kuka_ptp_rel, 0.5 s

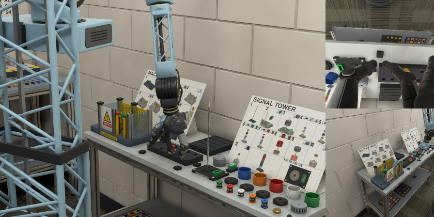R joints 3 79 -15 114 -28 -26 -47, 539 -163 71, 18 -7 -98, 36 93 0, 12, tips 0 -19 176, 30 125 157, 0 17 178, -30 125 157. Torso joints 850. Camera -1179 -1018 802, 85 45 -28, 47 -88 0

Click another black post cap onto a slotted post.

PTP_REL {A1 -0.45, A2 2.77, A3 0.09, A4 -1.93, A5 1.33, A6 -0.65, A7 0.28}
GRIP(12.6)
